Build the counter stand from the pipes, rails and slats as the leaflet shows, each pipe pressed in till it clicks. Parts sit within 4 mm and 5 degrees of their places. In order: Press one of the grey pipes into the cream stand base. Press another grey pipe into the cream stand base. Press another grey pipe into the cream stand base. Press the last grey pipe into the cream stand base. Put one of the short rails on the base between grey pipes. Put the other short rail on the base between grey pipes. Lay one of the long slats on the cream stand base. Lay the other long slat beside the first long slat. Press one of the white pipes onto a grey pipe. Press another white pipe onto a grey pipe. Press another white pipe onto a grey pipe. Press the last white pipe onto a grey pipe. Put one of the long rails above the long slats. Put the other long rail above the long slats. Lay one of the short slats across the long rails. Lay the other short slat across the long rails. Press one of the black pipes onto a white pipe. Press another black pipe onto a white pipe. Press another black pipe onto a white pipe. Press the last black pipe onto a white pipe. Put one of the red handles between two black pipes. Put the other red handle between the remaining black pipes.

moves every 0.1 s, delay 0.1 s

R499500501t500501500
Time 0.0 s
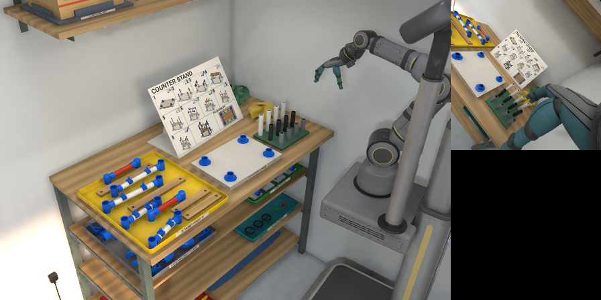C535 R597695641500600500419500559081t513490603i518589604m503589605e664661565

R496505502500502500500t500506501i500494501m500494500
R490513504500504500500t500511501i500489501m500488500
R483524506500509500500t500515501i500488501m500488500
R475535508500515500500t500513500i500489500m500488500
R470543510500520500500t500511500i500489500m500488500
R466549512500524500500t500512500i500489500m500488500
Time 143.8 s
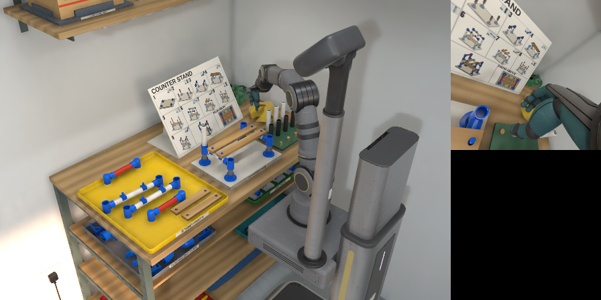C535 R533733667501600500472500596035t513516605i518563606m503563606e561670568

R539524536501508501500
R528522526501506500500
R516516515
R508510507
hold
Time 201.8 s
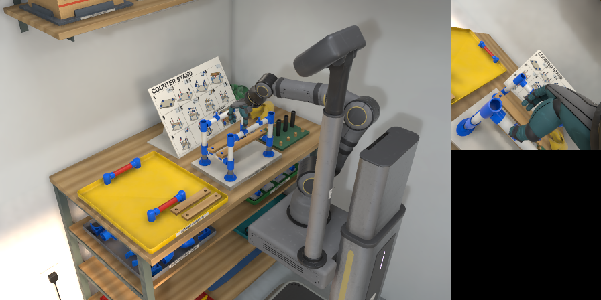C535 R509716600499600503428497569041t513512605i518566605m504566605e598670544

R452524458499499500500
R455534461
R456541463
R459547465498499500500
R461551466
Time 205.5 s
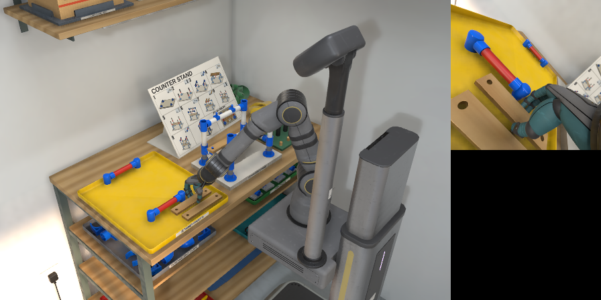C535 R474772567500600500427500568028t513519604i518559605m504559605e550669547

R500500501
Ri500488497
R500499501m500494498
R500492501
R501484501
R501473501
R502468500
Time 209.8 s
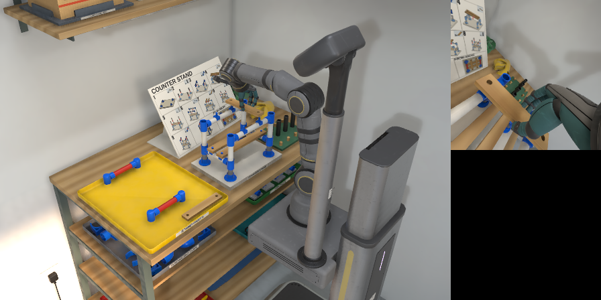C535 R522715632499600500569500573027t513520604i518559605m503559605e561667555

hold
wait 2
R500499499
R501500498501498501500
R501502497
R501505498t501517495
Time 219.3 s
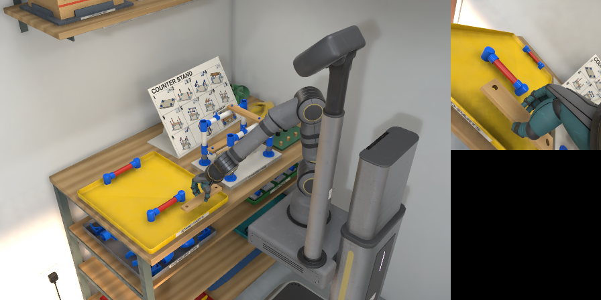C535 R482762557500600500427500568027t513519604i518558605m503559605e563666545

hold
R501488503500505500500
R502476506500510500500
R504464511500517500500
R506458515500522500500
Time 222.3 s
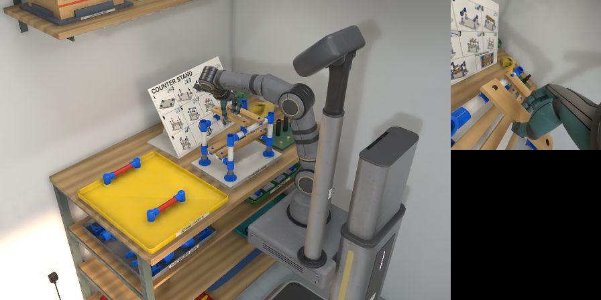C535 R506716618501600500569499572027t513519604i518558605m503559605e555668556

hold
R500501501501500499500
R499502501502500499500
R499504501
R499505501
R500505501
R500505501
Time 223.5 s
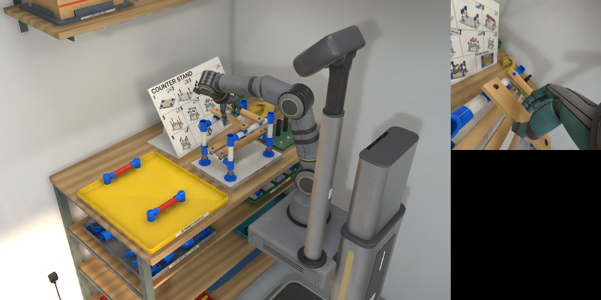C535 R506720619502600502569497572027t513519604i518558605m503559605e555668556

hold
R500501501
R500503500
R500505500
R500506500
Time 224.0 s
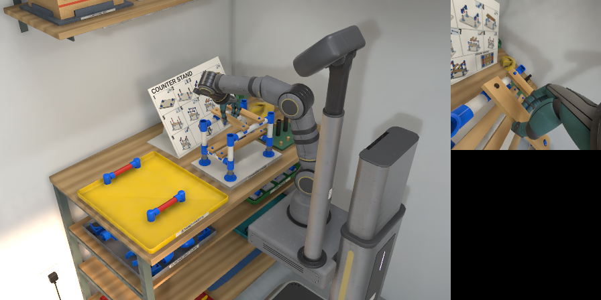C535 R506720618502600502569497572027t514519604i518558605m504559605e555668556

R500506501
R500506501
R500505501e497500497
hold
hold
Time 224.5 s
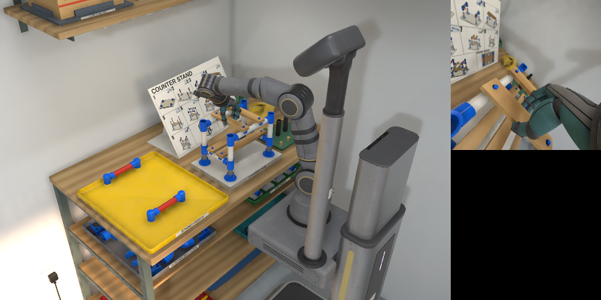C535 R506722619502600502569497572027t514519604i518558605m504559605e554668555

hold
hold
R500500501
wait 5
Rt501516496i499490497
R501500500t500508498i500495499m500497499
R501499500t500499500i501500500m500501500
Ri500501500
R500498500t500499500i500502500m500502500
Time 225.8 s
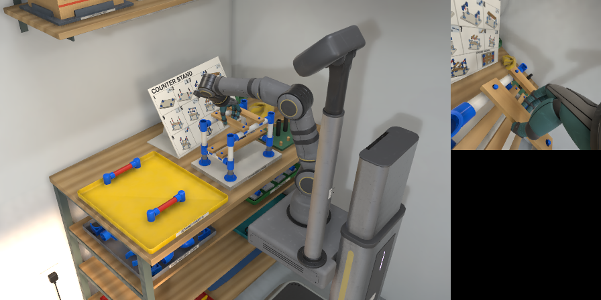C535 R506722618502600502569497572030t513517604i519559605m504560605e554668555

R500497501t500498500i500502500m500502500
R501495501t500497500i500503500m500503500
R502488503500498500500t500496500i500503500m500503500
R505480506500494500500t500498500i500503500m500503500
R511476512499487500500i499502500
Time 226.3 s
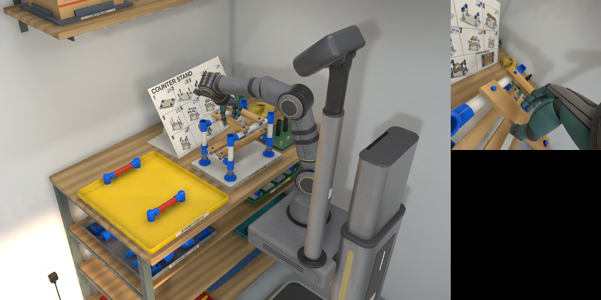C535 R506719619502600502568497573037t513514604i519563605m504564605e555668555

R518477519499480500500
R525482525499476500500m500501500
R529488530500474500500i500501500
R532493533500473500500t499500500
R533497534500473500500
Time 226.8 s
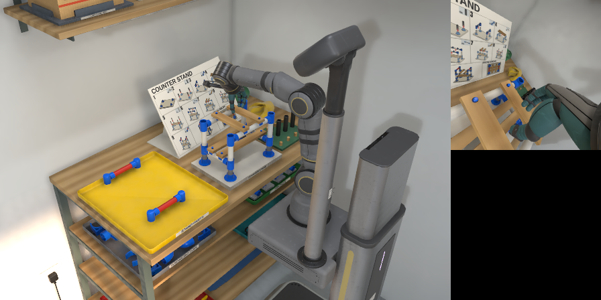C535 R515713628502600501544498590039t513514604i518565605m504565605e564666552

R532500533500473501500
R531503532500473501500
R530507531500473501500
R530510530500472500500
R529514529500472500500
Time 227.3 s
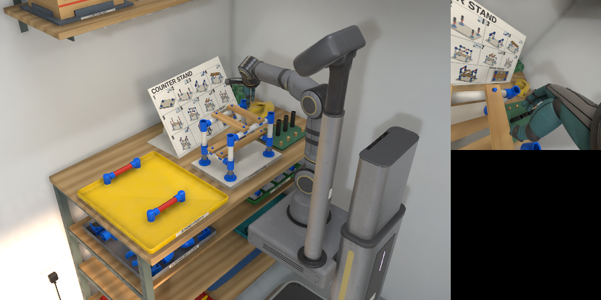C535 R526714640501600501509499600039t512514604i518565605m504565605e571665550

R528517529500472500500
R527520528500473500500
R527523527500473500500
R527524526501473500500
R527526525501473500500
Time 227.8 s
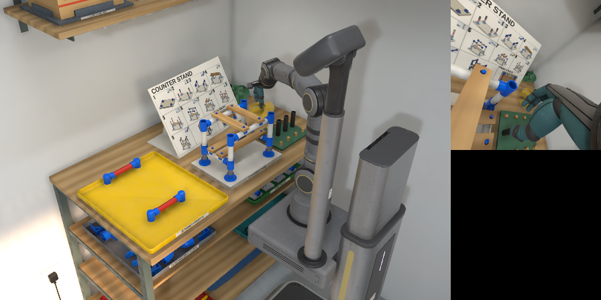C535 R536722650501600500473501596039t512514604i518565605m504565605e571665553

R526528524501473500500
R525530523501473501500
R523532521501472501500
R520534519501472501500
R516537516501472501500
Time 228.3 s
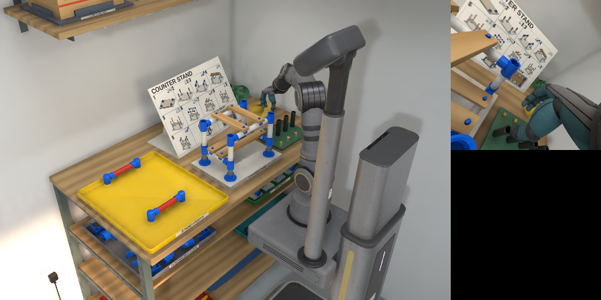C535 R546734659500600500441500581039t512514604i518565605m504565605e565668564

R512539513501473501500
R507539509500476501500
R504536505500480500500
R501526502500486500500
hold
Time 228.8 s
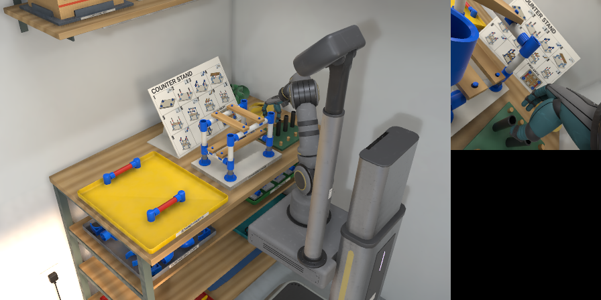C535 R549748662500600500420500560039t512514604i518565605m504565605e563673576

R500506500
hold
hold
hold
R500507501t500502500i500498500m500497500
R501515501t501508500i500496500m500498500
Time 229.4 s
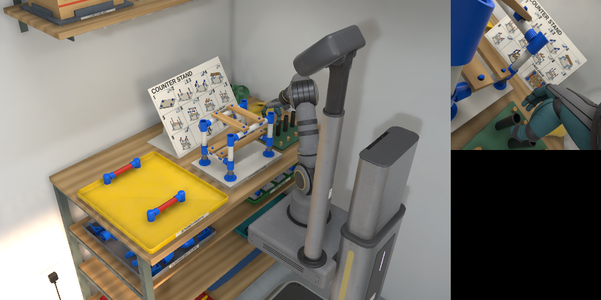C535 R549749662500600500418500557039t512514604i518565605m504565605e563674578

R501523501t500502500i500498500
R502527501t501509499i500495500m500497500
R502526500t500498500i500501500m500499500
R501522500i500501500
R500514499i500502500m500501500
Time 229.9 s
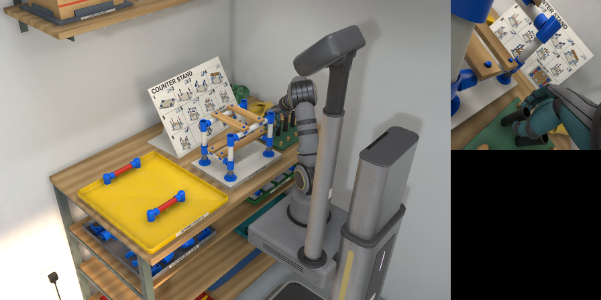C535 R549758663500600500418500557031t513518604i518562605m504562605e563676581

R500507500
hold
hold
hold
R499500500t500503500i500498500m500497500
R498500501t500505500i500495500m500495500
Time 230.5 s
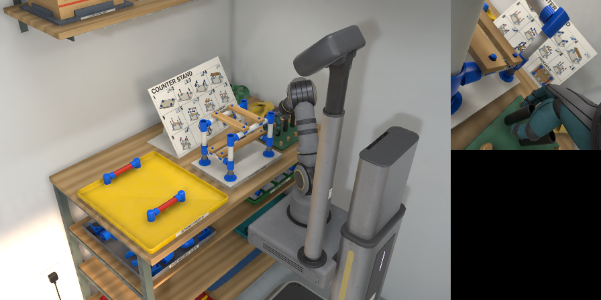C535 R549760663500600500418500558033t513517604i518562605m504562605e563677582

Rt500505500
Rt500505500i500495500m500495500
Rt500504500i500495500m500495500
R500500500t500504500i500495500m500495500
Rt500504500i500495500m500495500
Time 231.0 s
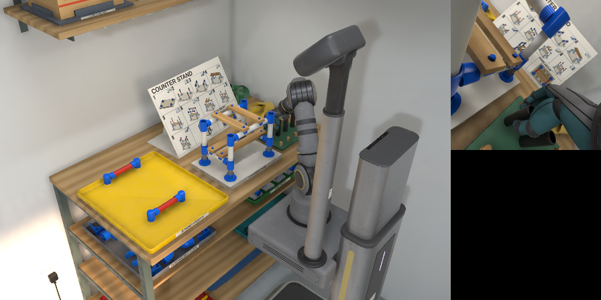C535 R549760663500600500418500558019t513523604i518555605m504554605e563677582

Rt500504500i500495500m500495500
Rt500499500i500499500m500495500
Rm500495500
Rt500503499i500498499m500500499
Rt500509498i500494499m500500499
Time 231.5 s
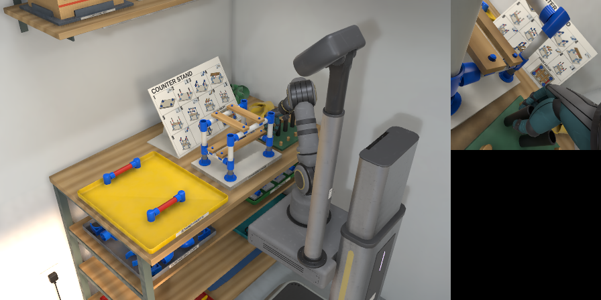C535 R549760663500600500418500558015t513523605i518552605m504549606e563677582

Rt501513497i500493498m500499499
hold
R500500500i499493498m500497499
Rt501509498
hold
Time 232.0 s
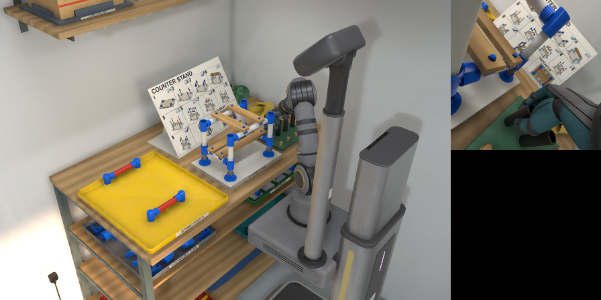C535 R549760663500600500418500558012t513526604i518552606m504550605e563677582

hold
R500491499
R500479499
R500463499
R500449498501500500500
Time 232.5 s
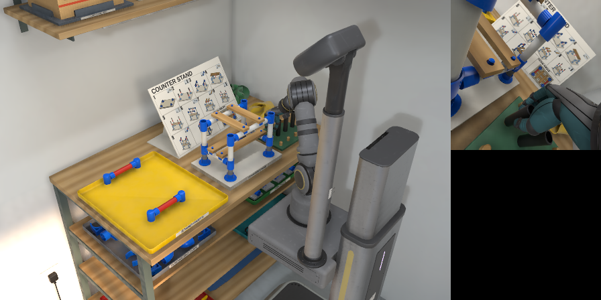C535 R549756662500600500418500558013t513526605i518552606m504550605e563675580

R497439497
R493433495
R485433489t501510497i500492497
R475435483t501511497
R466439479i499491497
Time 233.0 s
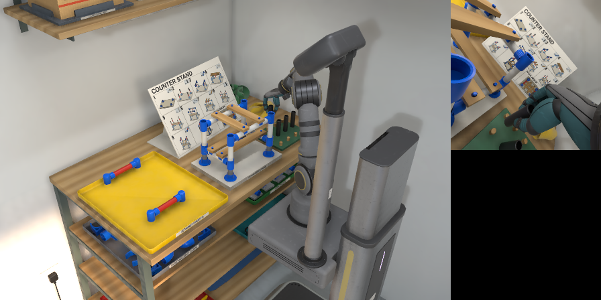C535 R545732660500600501418499557012t513526605i518552605m504550605e565670570

R459443477t502513496i499491497m500497499
R454447475t502514496i499490497
R451450473
R448453469
R446457467
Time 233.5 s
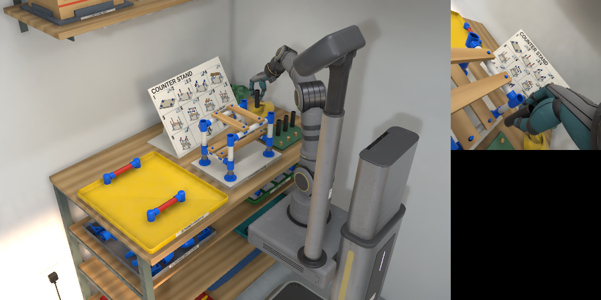C535 R531713651500600501418500557012t513526605i518552606m503550605e566667562

R444463465
R442471463
R440482462
R440491462
R440500461
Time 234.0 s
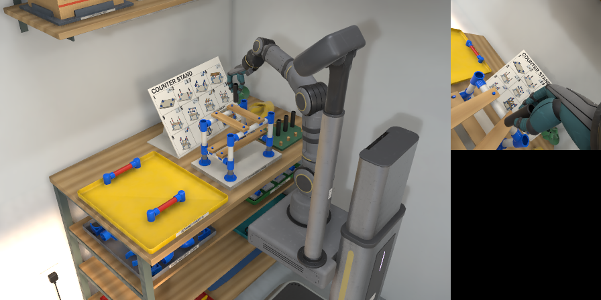C535 R509701637500600501418500558012t513527605i518552606m503550605e567666555

R441507461
R443513462
R447517465
R457521472
R469521480
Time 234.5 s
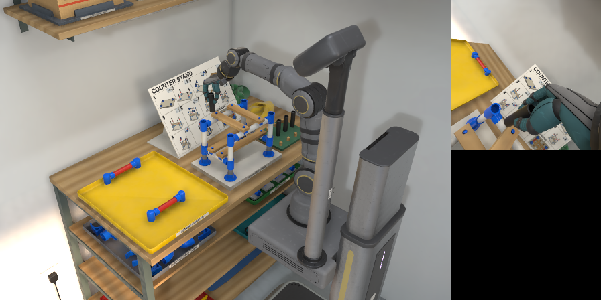C535 R486706621500600501418500558012t513527605i518552606m503550605e564666553

R482516488
hold
hold
hold
hold
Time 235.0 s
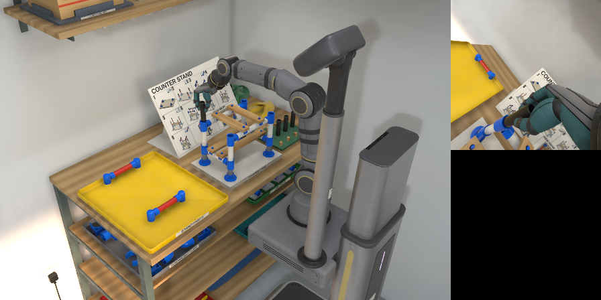C535 R481710618500600501418500557012t513527605i518552606m503550605e563666553

hold
R501500502500500502500t501510497i499490497
R503501504500500504500t501509497i499491497m500498499
R503502505500500505500t501508497i500492497
R503504504t501508498
R501506502t501507498i500493498m500499500
R500507501i499494498
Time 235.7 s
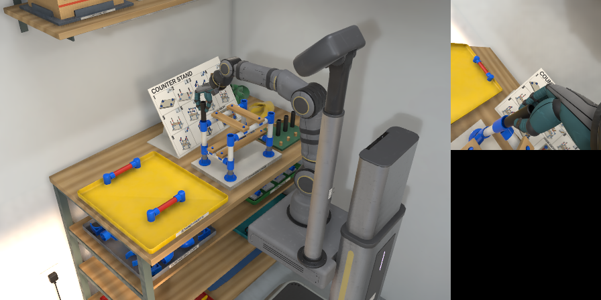C535 R482710619496600501418496557012t513525604i518551605m503549605e564666553

R500507501
R500507501
R500507501
R500507501t501507498
R499507501
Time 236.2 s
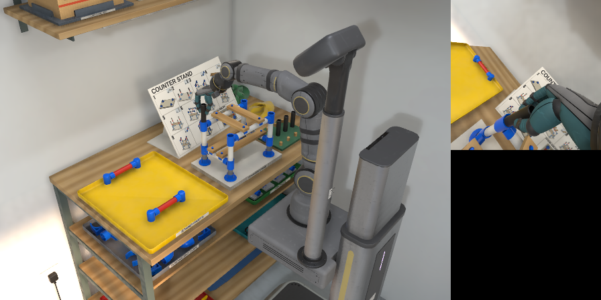C535 R482713619495600501418496557013t513525604i517552605m503549605e564666553

R500507501i500494498
R500507501
R500507501t501506499
R500506501
hold
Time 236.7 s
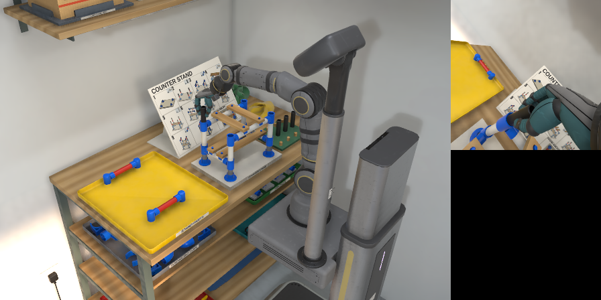C535 R482716619495600501418496557013t513525604i518551605m503549605e564666553

hold
hold
hold
Rt501503499i500497499m500500499
R501501501t500499500i500499500m500499500
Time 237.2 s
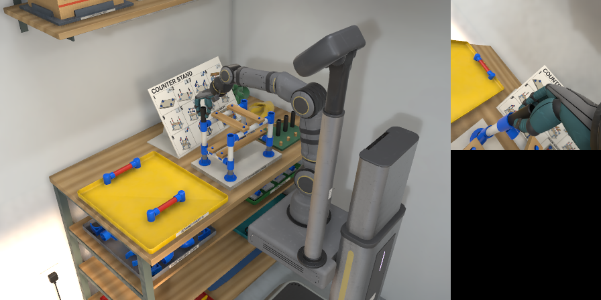C535 R482716619495600501418495557013t513525605i518551605m503549605e564666553

R501500501i500501500m500501500
Rt500498500i500502500m500502500
R500499501t500498500i500503500m500503500
R500497501t500497500i500503500m500504500
R499488501t500492500i500508500m500511500
R500476501t500494500i500508500m500511500
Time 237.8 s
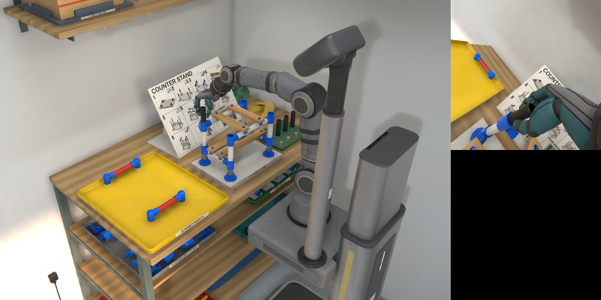C535 R482716619495600501418496557020t512522605i518555605m503553605e564666553

R502459502
R508449504
R524454514500500499500
R541468526
R552490535
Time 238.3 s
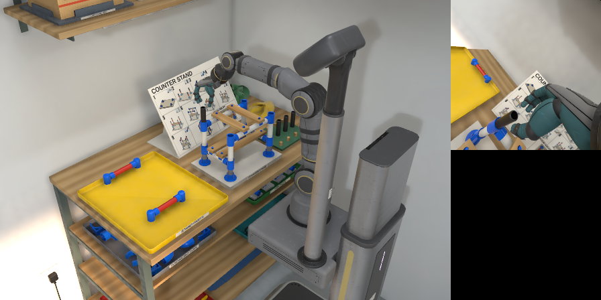C535 R485701621496600501418496557034t512516605i518563605m503563605e565666553

R556508538
R557521540500500499500
R558528541
R557532540500500498500
R556534539
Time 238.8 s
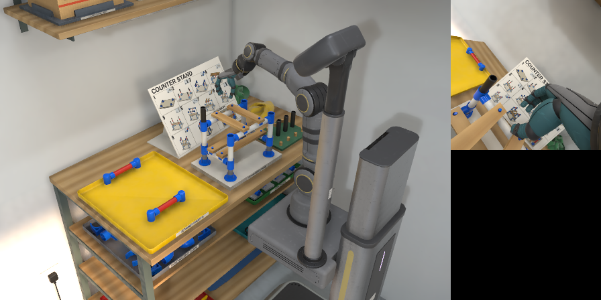C535 R504704635496600501418497557034t512516605i518563605m503563605e567666554

R555533539
R556532540500500499500
R559532542
R561532542500500499500e490510532
R563533543
